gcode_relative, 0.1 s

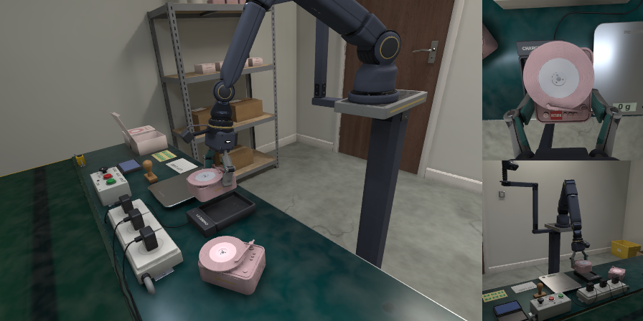R 566 -160 87, 22 0 -98, 0 -100 0, 85. Camera 861 389 407, -52 -75 -41, -80 60 -8

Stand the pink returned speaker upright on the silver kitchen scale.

G91 G1 X2.6 Y-22.2 Z-0.1 A0.0 B0.0 C0.0 S74.0
